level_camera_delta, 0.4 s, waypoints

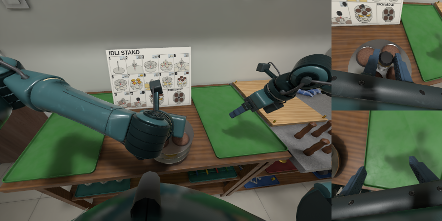R 286 325 342, -18 91 37, 90 0 44, 90. L 10 300 283, 19 62 76, 97 0 -24, 31. Base. Camera 478, 0 69 72, 100 0 0

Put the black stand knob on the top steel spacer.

L500504500500500500487 B500500500
